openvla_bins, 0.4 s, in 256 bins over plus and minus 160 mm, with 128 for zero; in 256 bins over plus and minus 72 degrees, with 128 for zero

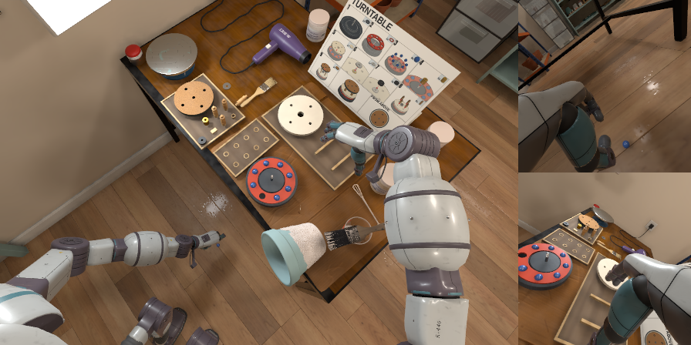R 249 -57 859, 2 34 94, -61 -75 28, 119, tips 21 -14 151, 30 130 153, 6 130 154. L -242 374 1531, 1 35 94, -85 50 -17, 17, tips 24 -32 133, 26 -85 135, 9 -54 93. Base. Camera 1695, -1 -34 -94

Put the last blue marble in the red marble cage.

128 128 128 128 128 128 255 128 128 128 128 128 128 128 128 128 129 145 173 128 128 128 35 128 128 128 128 128 128 128 128 128 128 128 128
